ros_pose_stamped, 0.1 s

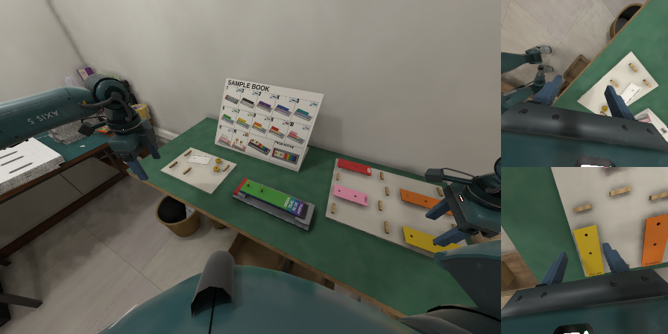R 236 -503 970, 0 0 -100, 81 -58 0, 66. L 515 224 1032, 0 0 -100, 99 -14 0, 80. Base. Camera 111 -13 1364, 72 -11 -68, -16 -99 0
right_pose: {position: {x: 0.2361, y: -0.5031, z: 0.9700}, orientation: {x: 0.889, y: 0.458, z: 0.000, w: 0.001}}
right_gripper: {position: 0.0659}
left_pose: {position: {x: 0.5151, y: 0.2239, z: 1.0317}, orientation: {x: 0.756, y: 0.655, z: -0.001, w: 0.003}}
left_gripper: {position: 0.0802}
base: {forward: 0.0000, left: 0.0000, turn_left: 0.000}

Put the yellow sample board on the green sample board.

right_pose: {position: {x: 0.2257, y: -0.5240, z: 0.9600}, orientation: {x: 0.889, y: 0.458, z: -0.001, w: 0.001}}
left_pose: {position: {x: 0.5153, y: 0.2238, z: 1.0315}, orientation: {x: 0.756, y: 0.655, z: 0.000, w: 0.002}}
base: {forward: 0.0000, left: 0.0002, turn_left: 0.000}
